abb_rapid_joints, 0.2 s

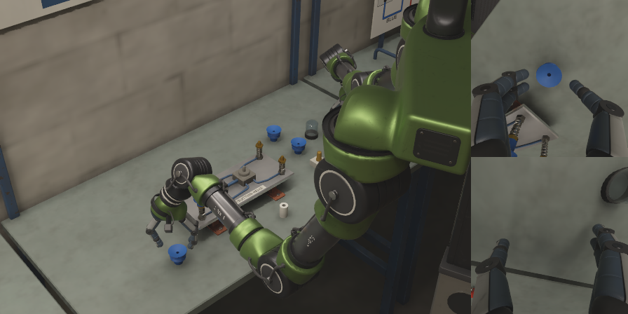R joints 52 45 38 -32 -107 -55, 392 -717 43, 0 0 -100, 100 0 0, 126, tips 0 -75 146, 12 74 147, -12 74 147. L joints -23 20 85 -27 -80 -132, 596 43 76, -6 -3 -100, 90 44 -6, 64, tips 0 41 145, 12 -40 146, -12 -40 146. Torso joints 651. Base. Camera -142 1070 1284, 38 -70 -60, -89 -46 -2
T_ROB_R: MoveAbsJ [52.4,44.6,37.6,-32.1,-106.5,-55.0], vmax, fine, tool0;
T_ROB_R: g_MoveTo 126.1;
T_ROB_R: Set_thumb [0.0,-74.8,145.6];
T_ROB_R: Set_index [11.5,73.6,146.7];
T_ROB_R: Set_middle [-11.5,73.6,146.7];
T_ROB_L: MoveAbsJ [-23.4,20.0,84.9,-27.1,-80.3,-131.6], vmax, fine, tool0;
T_ROB_L: g_MoveTo 63.7;
T_ROB_L: Set_thumb [0.0,40.9,145.2];
T_ROB_L: Set_index [11.5,-39.9,146.5];
T_ROB_L: Set_middle [-11.5,-39.9,146.4];
Set_torso [650.6];
Set_base [0.0,0.0,0.0];

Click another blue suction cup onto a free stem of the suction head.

T_ROB_L: MoveAbsJ [-23.5,19.4,81.0,-27.5,-76.4,-129.4], vmax, fine, tool0;
T_ROB_L: g_MoveTo 64.0;
T_ROB_L: Set_thumb [0.0,40.6,145.2];
T_ROB_L: Set_index [11.5,-40.6,146.5];
T_ROB_L: Set_middle [-11.5,-40.4,146.3];
Set_base [0.1,0.1,0.0];
